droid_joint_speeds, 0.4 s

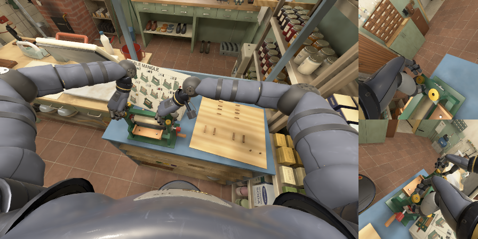R joints 74 20 -94 96 93 -49 -32, 426 77 220, 0 0 -100, -19 98 0, 36, tips 14 21 124, 24 72 125, 7 71 125, -10 40 62, -21 39 56. L joints 84 43 -105 88 94 -107 -167, 461 306 221, 0 0 -100, 83 -55 0, 36, tips 16 -21 125, 24 -71 125, 6 -72 125, -10 -40 64, -21 -39 56. Torso joints 911. Base. Camera 118 4 747, 52 3 -85, 6 -100 0

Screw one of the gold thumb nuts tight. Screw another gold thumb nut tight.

[-0.04, -0.19, 0.15, -0.37, 0.50, -0.50, -1.10, 0.63, 0.000, 0.000, 0.000, 0.000, 0.000, 0.000, 0.000, 0.002, 0.003, 0.000, 0.000, 0.006, -0.001, 0.002, 0.006, -0.03, 0.05, 0.09, -0.23, 0.37, 0.05, 0.52, 0.63, 0.000, 0.000, 0.000, 0.000, 0.000, 0.000, 0.000, 0.000, 0.000, 0.000, 0.000, 0.000, -0.002, 0.000, 0.008, -0.008, 0.000, 0.000, 0.000]
